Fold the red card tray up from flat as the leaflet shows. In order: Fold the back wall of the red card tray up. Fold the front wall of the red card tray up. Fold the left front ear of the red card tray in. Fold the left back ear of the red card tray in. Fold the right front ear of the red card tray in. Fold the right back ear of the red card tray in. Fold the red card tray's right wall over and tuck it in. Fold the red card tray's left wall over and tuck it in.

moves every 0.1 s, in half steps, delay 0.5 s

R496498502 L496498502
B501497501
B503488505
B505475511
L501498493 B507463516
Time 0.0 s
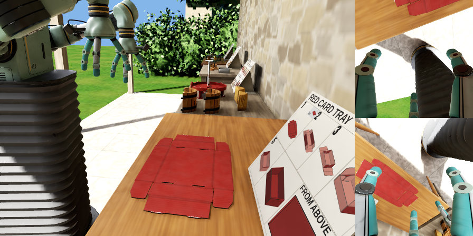C519 R441531451500600500496500600142t500418647i571541647m429541647e418494389 L451546505500600500504500400142t500582647i571459647m429459647e432489573

B510454520
B512446523
B513442525
B513441526
B513442525
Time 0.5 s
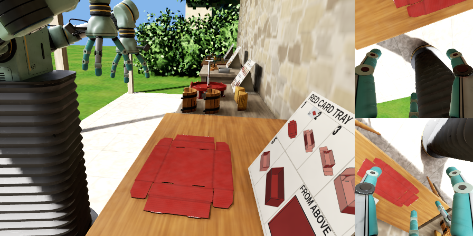C519 R444531448500600499493501600142t500418647i571541647m429541647e421495385 L452546503500600499507499400142t500582647i571459647m429459647e432489569

B512446523
B511453520
B508462516
B505473511
R494494508 B503486506
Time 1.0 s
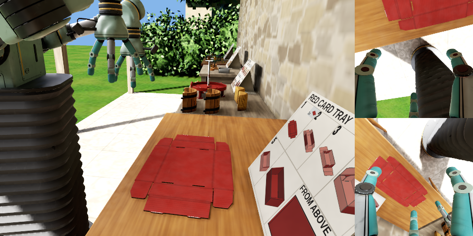C519 R457532427500600500485500599142t500418647i571541647m429541647e438495365 L460546482500600500515500401142t500582647i571459647m429459647e433489550

hold
hold
hold
hold
hold
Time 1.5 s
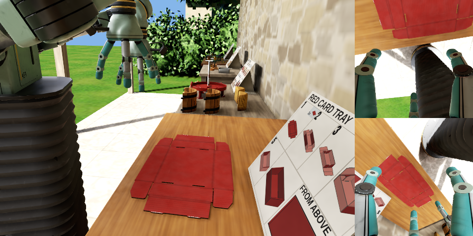C519 R467532414500600501479499598142t500418647i571541647m429541647e453494350 L467546469500600500521500402142t500582647i571459647m429459647e436489534

hold
hold
hold
hold
E509501
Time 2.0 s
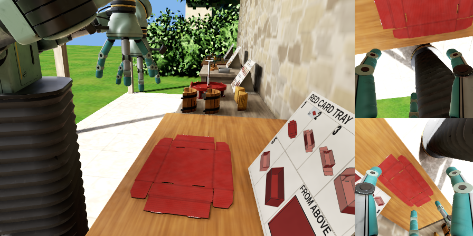C519 R467531415500600500479500598142t500418647i571541647m429541647e454494349 L467546470500600500521500402142t500582647i571459647m429459647e436489533

R498498499 E530503
E551505
E558506
E543504
hold
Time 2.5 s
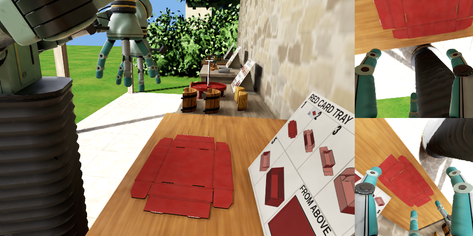C519 R467531414500600500479500598142t500418647i571541647m429541647e454494349 L467546470500600500521500402142t500582647i571459647m429459647e437489533

hold
hold
hold
hold
hold
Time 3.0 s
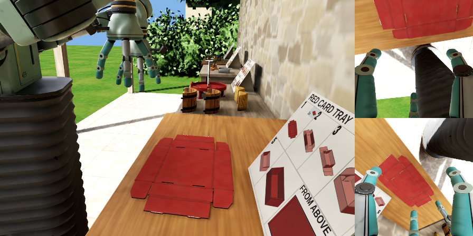C519 R467531414500600500479500598142t500418647i571541647m429541647e454494349 L467546469500600500521500402142t500582647i571459647m429459647e437489533

R529524513500498500500 L497512518498486498500
R559550522500496502500 L498528538496470496500
R579570529500494504500 L498540552494460494500
R583572531500494502500 L500540554494458494500
R583572529500492502500 L498540552496458494500
R581572527502492502500 L496538550496458494500
R581572525502494502500 L496538550496458494500
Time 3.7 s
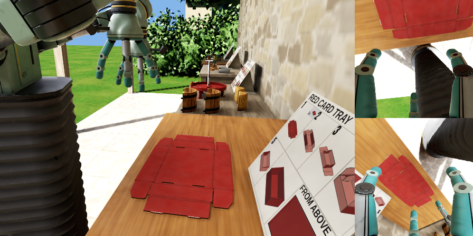C519 R468532414500600500479500598142t500418647i571541647m429541647e454495349 L467546470500600500523500403142t500582647i571459647m429459647e436490534

R581572527502494500500 L498538550494460494500
R583572529500494500500 L498540552494460494500
R583570529500492500500 L498540552494458494500
R581572527500494500500 L496540552496458494500
R577572525502494500500 L498540550496458494500
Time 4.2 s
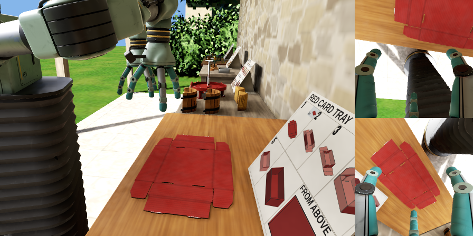C519 R487549421496600500473499596142t500418647i571541647m429541647e460504358 L467556482505600497553494416142t500582647i571459647m429459647e433499546

R569578521502494500500 L498538548496460494500
R559582518 L498538548496460494500
R545586512500498500500 L496540550496458494500
R530588507500498500500 L498540550494458494500
R520590501 L498538550494458494500
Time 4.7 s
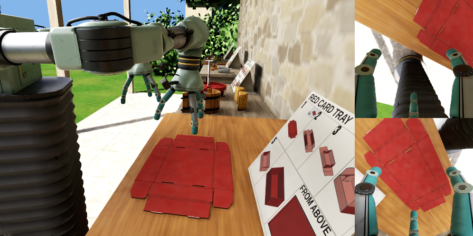C519 R507567427494600501468498595142t500418647i571541647m429541647e466512372 L467566493511599495578488438142t500582647i571459647m429459647e426508558

R512586498 L498536546496462494500
R506558498 L497524530498474496500
R500526498
hold
hold
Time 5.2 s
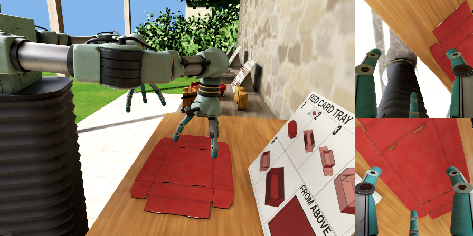C519 R520586431492600501466497594142t500418647i571541647m429541647e468522387 L467575505517598495593482468142t500582647i571459647m429459647e419517566

hold
hold
hold
R496494498
R494492498 L498496498
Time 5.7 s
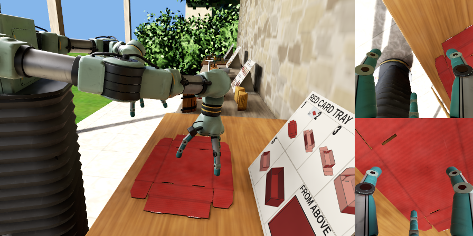C519 R522599431493600501465497594142t500418647i571541647m429541647e468529391 L468581511521598496597479485142t500582647i571459647m429459647e414521570

hold
hold
L498496498
hold
hold
Rt500499499i501501499m499501499
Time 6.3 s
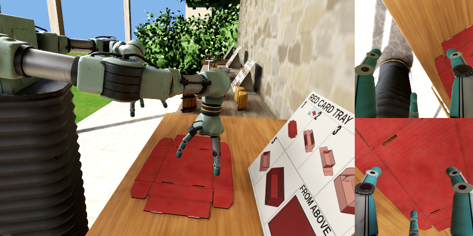C519 R522598430493600501465497594142t500418647i571541647m429541647e468529391 L468580511520598497597479485142t500582647i571459647m429459647e414521570

Rt500492496i507504496m493504496
Rt500482489i516509490m484509490
Rt500477484i521512485m479512485
Rt500481485i518510486m482510486
hold
Ri505503495m495503495
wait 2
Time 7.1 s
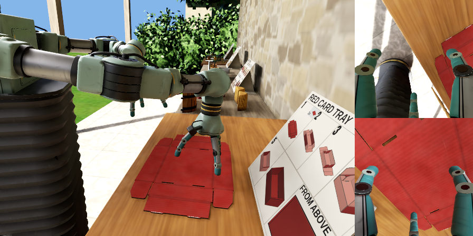C519 R522598430493600501465497594142t500410642i577545643m423545643e468529391 L468580511520598497597479485142t500582647i571459647m429459647e414521570

Lt500501499i501499499m499499499
Lt500508496i507496496m493496496
Lt500518489i516491490m484491490
Lt500524483i521488485m479488485
Lt500519485i518490486m482490486
Lt500510491
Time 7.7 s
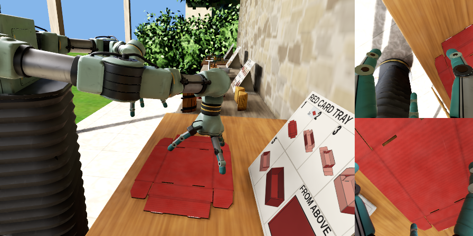C519 R522598430493600501465497594142t500391627i595555629m405555629e468529391 L468580511520598497597479485142t500582647i571459647m429459647e414521570

hold
hold
hold
R498520498
R500540496
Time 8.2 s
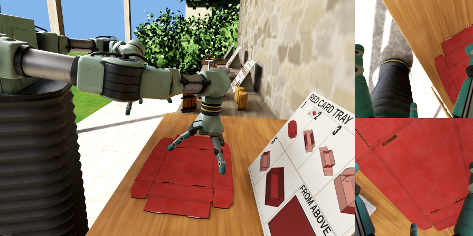C519 R522598430493600501465497594142t500391627i596555629m404555629e468529391 L467580511520598497597479485142t500608629i593446632m407447632e414521570

R500548496
R498538496
R498526498
R492520500
R480510503
R460504504500500498500
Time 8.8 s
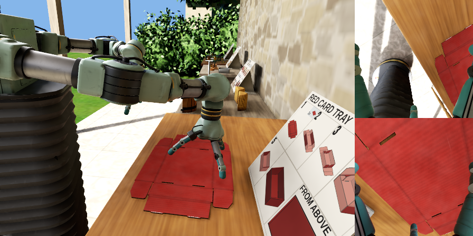C519 R522603430493600501465497594142t500391627i596555629m404555629e467531392 L467580511520598497597479485142t500609627i595445629m405445629e414521570

R438504509t500501500
R424502509
R418502511
R416502511500498504500m502500501
R416502511
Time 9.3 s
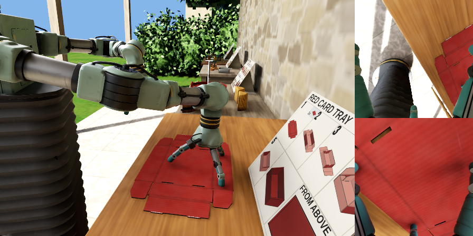C519 R521608431494600501465497594142t500390627i596555629m403555628e466535393 L467580511520598497597479485142t500609627i595445629m405445629e414521570

R418502509
R422502509m501501501e489520476
R426502509
R438502509
R452502506500498502500
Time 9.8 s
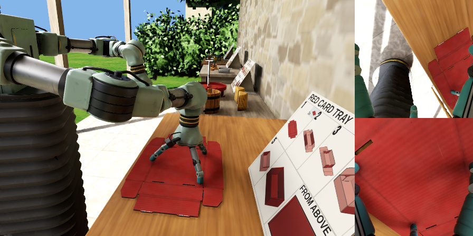C519 R505608433495600501465497593142t500391627i596555629m404555628e465537379 L467580511520598497597479485142t500609627i595445629m405445629e414521570

R472496503m503500501
R488486499
R504476496500500504500t500499500m503499501
R512466496
R518460495m497501498
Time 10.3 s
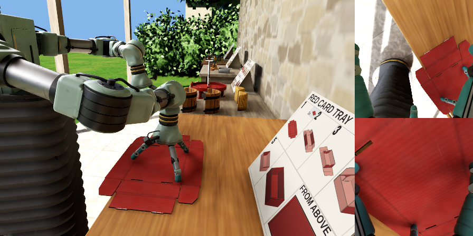C519 R490608436495600501464497593142t500391627i596555629m403556628e462540372 L467580511520598497597479485142t500609627i595445629m405445629e414521570

R520458495
R514468497m496501497
hold
hold
hold
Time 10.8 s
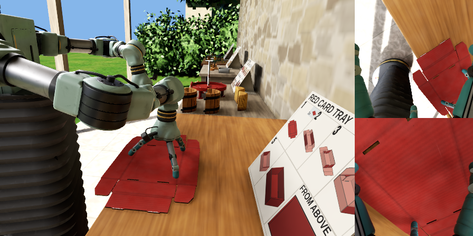C519 R489604436493600501464496593142t500391627i596555629m409554632e462538372 L468580511520598497597479485142t500609627i595445629m405445629e414521570

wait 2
R498516498500498500500
R498534496498496500500
R496540496
R498532498
R498524500
R494518500
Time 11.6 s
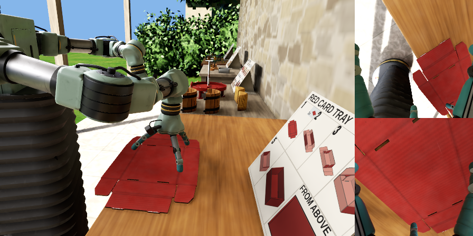C519 R492600435493600501464496593142t500390627i596555629m406554630e464534372 L468580511520598497597479485142t500609627i595445629m405445629e414521570

R478510503
R460506504500502500500
R450504504m499502499
R452502504498502502500t500501500
R468494501
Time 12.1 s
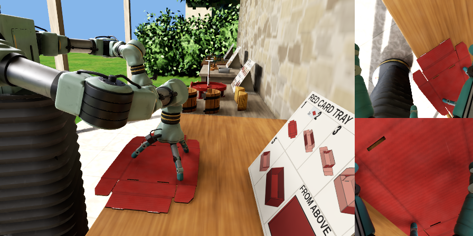C519 R492607435493600500462497592142t500390627i596555629m406554630e463538373 L468580511520598497597479485142t500609627i595445629m405445629e414521570

R488486500m502500501
R504476498t500501500m503500502
R512466498m501500501
R518458495t500499500
R520456495m500499500
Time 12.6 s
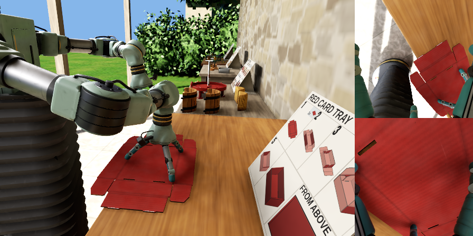C519 R485608436495600501463497593142t500390627i596555629m402556627e461540371 L468580511520598497597479485142t500609627i595445629m405445629e414521570

R514468497
hold
hold
hold
hold
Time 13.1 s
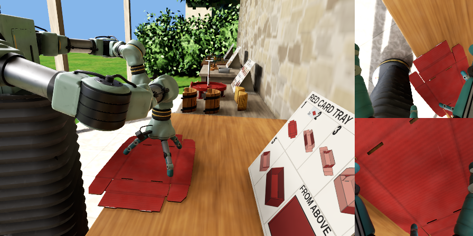C519 R486603436493600501463497593142t500392627i596555629m404556628e462537370 L468580511520598497597479485142t500609627i595445629m405445629e414521570

hold
R498518500
R498534502500498500500
R498542502
R498532502
R498524500
R494518498
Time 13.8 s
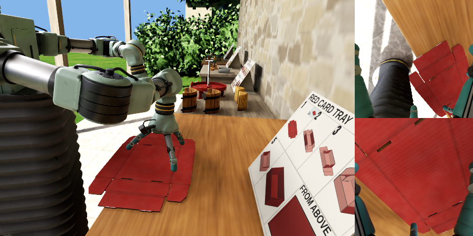C519 R488600435493600501463497593142t500391627i596555629m405555629e463535371 L468580511520598497597479485142t500609627i595445629m405445629e414521570

R482510501500502500500
R468504501
R470496501500502502500
R486488499t500501500m500501500
R502478498
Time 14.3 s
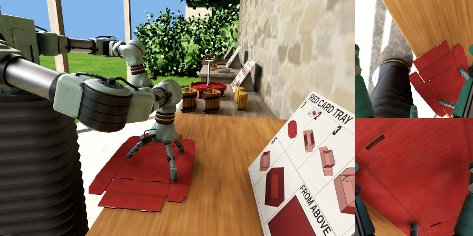C519 R488608436493600501462497593142t500391627i596555629m405555629e462539372 L468580511520598497597479485142t500609627i595445629m405445629e414521570

R512466498m500501500
R518458497
R520456497m501500500
R514470497
R506484498
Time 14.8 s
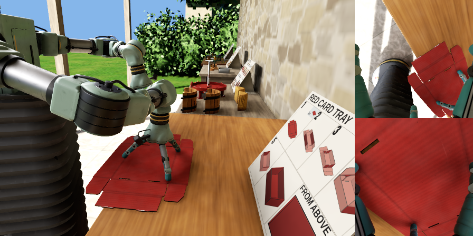C519 R484607436494600502464496593142t500391627i596555629m404555628e461540370 L468580511520598497597479485142t500609627i595445629m405445629e414521570

hold
hold
hold
hold
R512488490508490504500t500505504i496498503m504497503
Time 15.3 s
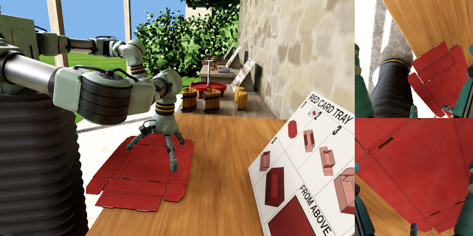C519 R488600436493600501464496593142t500392627i596555629m406555629e463535371 L467580511520598497597479485142t500609627i595445629m405445629e414521570

R527476481516482509500t500513511i488493509m511493509
R539468472520476511500m511493508
R539468472523474513500t500512509i490494507m510494507
R537470472523472513500t500511508i492495506m508495506
R537470472523472513500t500511507i489494508m510494508 L498498494
R539470472522474511500t500510506i490494507m510495507 L492504458
R539470472522474511500t500509503i490494505m511494504 L487510416
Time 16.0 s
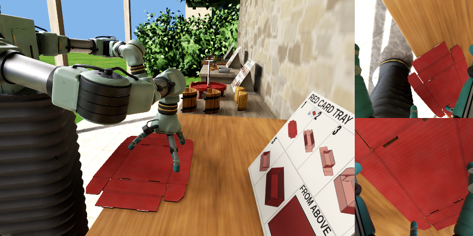C519 R490598434490599505459491591142t500397632i591553632m410552633e463534369 L467580511520598497597479485142t500609627i595445629m405445629e414521570

R537470472523474513500t500507501i490495503m512493502 L483514389
R537470472521474513500t500505500i491495501m510494500 L483514381500498498500
R537470472521474513500t500503500i488493501m511494500 L485514381
R535472477520474511500t500504500i489494500m511494500 L483514383
R521486485516482505500t500510500i489494500m511494500 L483512383500500500500
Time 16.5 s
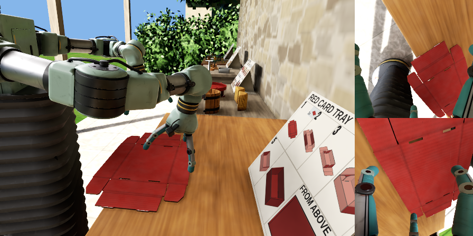C519 R499591429477596519443471577142t500415645i575543644m425543645e463530367 L467580509520598497597479486142t500609627i595445629m405445629e416521569

R508506494t500510500i490494500m511494500 L481512383
R496520498t500510500i489494500m511494500 L483514383500498500500
R494524500498500500500t500508500i489494500m511494500 L483514385
R494522500t500508500i490494500m511494500 L483520391
R494524502t500509500i490494500m505497500 L484528405
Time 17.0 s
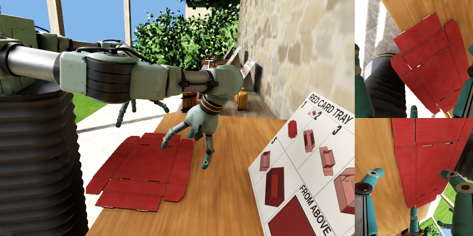C519 R508585422462588529433452557123t500424647i559534647m443533646e466525376 L464584482521598497597479486142t500609627i595445629m405445629e430525551

R494524502t500510500i496497500m504497500 L489542432e511524433
R494522502t500510500i496497500m503498500 L492552460e502528460
R494522502t500510500i497498500m503498500 L495558484e495536482
R494520502t500503500i499499500m501499500 L496556496e494532492
R494514502t500508499i488493498m512493498 L498536500e496518498
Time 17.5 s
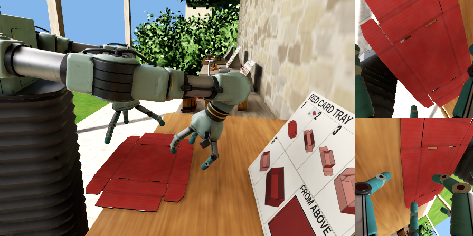C519 R510589422460587530432450553089t500440647i543525646m460524646e467527380 L461588456521598498597479487142t500609627i595445629m405445629e441529527

Rt500503500i499499500m501500500
Rt500505500 L498500500
Rm495503501
hold
hold
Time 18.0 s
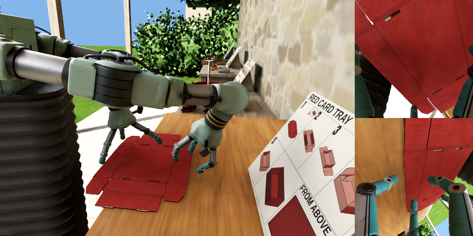C519 R509595422460587530432450553070t500454647i537521647m464521647e466530382 L460600446521598498597479487142t500609627i595445629m405445629e442536517

hold
L498498504
R492496502
hold
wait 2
R494500502 L496504502
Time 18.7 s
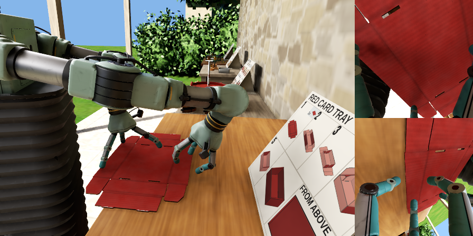C519 R509596422460587530432450553065t500460647i535520647m465520647e466531382 L460603446521598497597479487142t500609627i595445629m405445629e442536516

R492504502 L496512502
R490508502502500500500 L496518502
R490508502 L498518502
R492508500 L496518502
R490508502 L496516502e500504498
R482506503 L498510502
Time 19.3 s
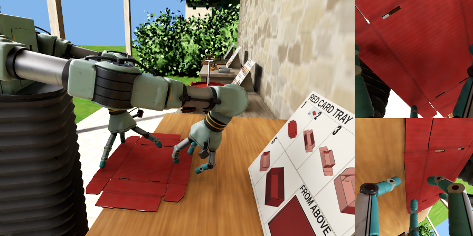C519 R509596422460587530432450554065t500460647i535520647m465520647e466531382 L460603446521598497597479487142t500609627i595445629m405445629e442536517

R472502505
R468498503 L498498500
R468496505 L496496500m501500500
R476496503 L492488502500500504500
L486480503502500510500e506478498
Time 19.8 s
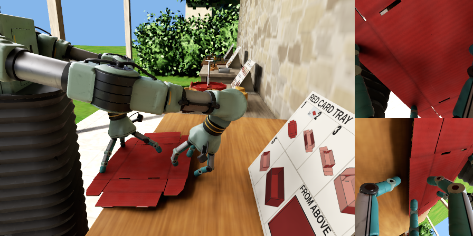C519 R508598422460586531432450553065t500460647i535520647m465520647e466532381 L459608446521598497597479487142t500609627i596445629m404445629e441539517

L478484505502500512500
L472494503502500512500
L472506505500500512500
L476512503501500514500
L486516503503500514500
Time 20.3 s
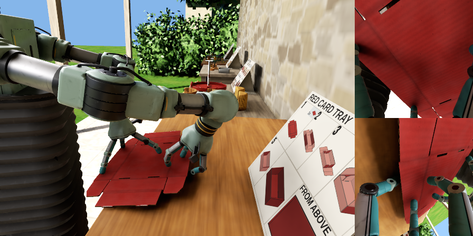C519 R503599423461587531432450553065t500460647i535520647m465521647e464534373 L459608446520598497597480487142t500609627i596445629m405445629e441538517

L494518502503500514500
L498520502502500512500
R494494502 L498520502500500512500
R482480503 L496518502500500510500
R470464505 Lt500499501m498499499
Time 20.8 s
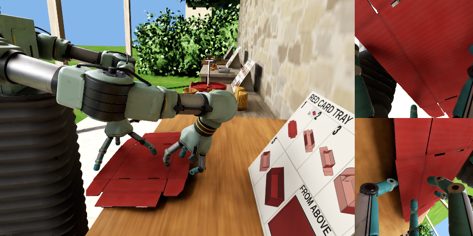C519 R503599423460586531432450553065t500460647i535520647m465521647e464534373 L454607447510599499599490487142t500609627i596445629m406446630e442537516

R460452506t500505499 Lt500498501m498499499
R452450508t500508499 Lm498500499
R444458508t500511499 L498512504m499502500
R438468511t500512499
R436484511t500512499 Lm500503501
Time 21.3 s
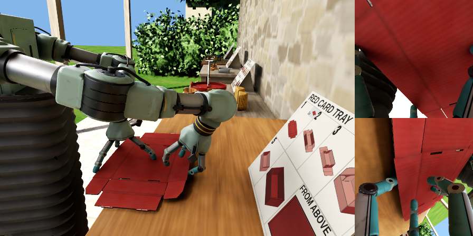C519 R502599423461587531432450553068t500455647i535520647m465521647e464534372 L454610447504600499599496487142t500610626i596445629m406445630e441539516

R434498511t500512498 Lm500503501
R436514511t500511498 Lm501504502
R442524510t500510498
R458520510
R480508505 Lm500504501
